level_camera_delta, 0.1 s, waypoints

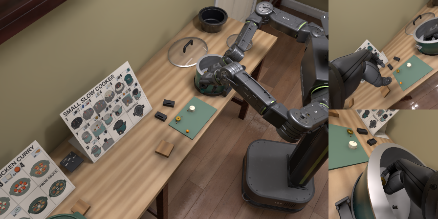R 254 1334 1196, -2 99 -16, -99 -1 11, 10, tips 6 23 104, 15 54 105, 6 38 58, -8 34 53, -18 33 48. L 184 1080 927, 1 100 1, 76 0 -65, 20, tips 13 -17 104, 13 -62 105, 6 -37 62, -9 -34 55, -19 -34 49. Base. Camera 1399, 0 80 60, 100 0 0

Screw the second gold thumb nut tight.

R500499501500500500507t507496500i496505500m500500499l500500500 L501500501499501500501t501501500i501500500m500500500l500500500 B499500500
